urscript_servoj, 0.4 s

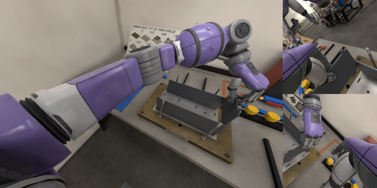R joints 107 67 -46 118 81 -88 29, 490 -251 251, 0 0 -100, 96 30 0, 72, tips 15 -12 123, 16 105 124, 6 44 74, -10 40 66. L joints 115 0 -69 48 112 -84 -68, 542 -130 162, -4 -12 -99, 43 90 -13, 0, tips 18 -41 123, 20 -55 125, 7 -49 125, -11 -43 119. Torso joints 373. Base. Camera 173 42 431, 60 36 -71, 52 -85 0
servoj([1.8593, 1.1712, -0.8033, 2.0589, 1.4058, -1.5358, 0.5104]) # right
rq_move(65) # right
set_thumb([0.015, -0.012, 0.123]) # right
set_index([0.016, 0.105, 0.124]) # right
set_middle([0.006, 0.044, 0.074]) # right
set_ring([-0.010, 0.040, 0.066]) # right
servoj([2.0092, -0.0064, -1.2028, 0.8367, 1.9611, -1.4689, -1.1909]) # left
rq_move(255) # left
set_thumb([0.018, -0.041, 0.123]) # left
set_index([0.020, -0.055, 0.125]) # left
set_middle([0.007, -0.049, 0.125]) # left
set_ring([-0.011, -0.043, 0.119]) # left
set_torso([0.373])
set_base([0.000, 0.000, 0.0000])

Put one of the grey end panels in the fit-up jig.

servoj([1.8595, 1.1715, -0.8030, 2.0597, 1.4061, -1.5362, 0.5111]) # right
rq_move(66) # right
set_thumb([0.016, -0.011, 0.123]) # right
servoj([1.9596, 0.0000, -1.2544, 0.8400, 1.9668, -1.4124, -1.2342]) # left
set_thumb([0.009, -0.071, 0.106]) # left
set_index([0.019, -0.033, 0.114]) # left
set_middle([0.005, -0.038, 0.119]) # left
set_ring([-0.011, -0.040, 0.117]) # left
